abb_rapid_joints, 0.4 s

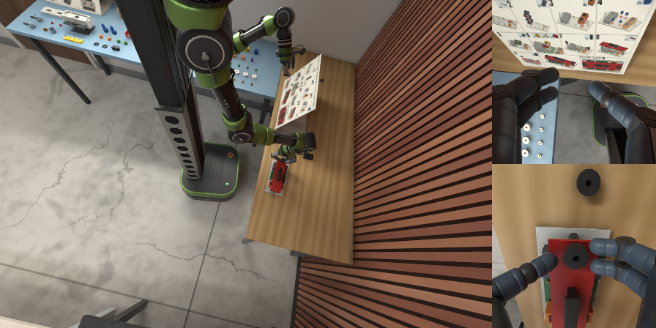R joints -8 11 64 7 -112 10, 449 -159 49, 5 0 -100, 100 -4 5, 30, tips 0 -24 129, 12 23 131, -12 23 130. L joints 0 -15 142 31 -109 86, 404 187 352, 43 16 -89, -14 -96 -24, 32, tips 0 25 146, 12 -24 147, -12 -24 147. Torso joints 838. Base. Camera 168 -653 1069, 7 40 -91, 99 7 11
T_ROB_R: MoveAbsJ [-7.7,11.0,64.5,6.9,-111.8,10.5], vmax, fine, tool0;
T_ROB_R: g_MoveTo 30.3;
T_ROB_R: Set_thumb [0.0,-24.4,129.1];
T_ROB_R: Set_index [11.5,22.9,130.7];
T_ROB_R: Set_middle [-11.5,23.1,130.5];
T_ROB_L: MoveAbsJ [-0.5,-14.5,142.5,31.2,-108.9,86.2], vmax, fine, tool0;
T_ROB_L: g_MoveTo 32.3;
T_ROB_L: Set_thumb [0.0,25.2,145.5];
T_ROB_L: Set_index [11.5,-24.1,146.8];
T_ROB_L: Set_middle [-11.5,-24.4,146.8];
Set_torso [837.5];
Set_base [0.0,0.0,0.0];

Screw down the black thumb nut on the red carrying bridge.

T_ROB_R: MoveAbsJ [-15.7,7.9,68.7,-26.4,-103.3,-45.2], vmax, fine, tool0;
T_ROB_R: g_MoveTo 30.5;
T_ROB_R: Set_thumb [0.0,-24.5,129.0];
T_ROB_R: Set_index [11.5,23.0,130.5];
T_ROB_R: Set_middle [-11.5,22.8,130.5];
T_ROB_L: MoveAbsJ [-0.5,-14.6,142.5,31.3,-108.9,86.2], vmax, fine, tool0;
T_ROB_L: g_MoveTo 32.1;
T_ROB_L: Set_thumb [0.0,25.4,145.6];
T_ROB_L: Set_index [11.5,-24.8,146.1];
T_ROB_L: Set_middle [-11.5,-24.8,146.0];
Set_base [-0.1,0.0,0.0];
